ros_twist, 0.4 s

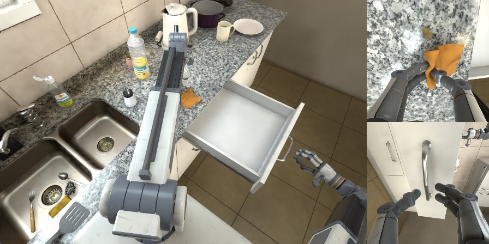R 638 -148 816, 27 95 -16, 1 17 99, 27, tips 0 -23 146, 12 22 147, -12 22 146. L 548 447 954, -1 -7 -100, -15 -99 7, 0, tips 0 12 146, 12 -5 147, -12 -5 147. Camera 19 43 1634, 46 34 -82, 60 -80 0

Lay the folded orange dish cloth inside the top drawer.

right_twist: {linear: {x: -0.009, y: -0.033, z: 0.017}, angular: {x: 0.00, y: 0.00, z: 0.00}}
right_gripper: {position: 0.028}
right_thumb: {thumb_x: 0.000, thumb_y: 0.000, thumb_z: 0.000}
right_index: {index_x: 0.000, index_y: 0.000, index_z: 0.000}
right_middle: {middle_x: 0.000, middle_y: 0.000, middle_z: 0.000}
left_twist: {linear: {x: -0.002, y: -0.011, z: 0.025}, angular: {x: -0.04, y: 0.01, z: 0.03}}
left_gripper: {position: 0.000}
left_thumb: {thumb_x: 0.000, thumb_y: 0.000, thumb_z: 0.000}
left_index: {index_x: 0.000, index_y: 0.000, index_z: 0.000}
left_middle: {middle_x: 0.000, middle_y: 0.000, middle_z: 0.000}
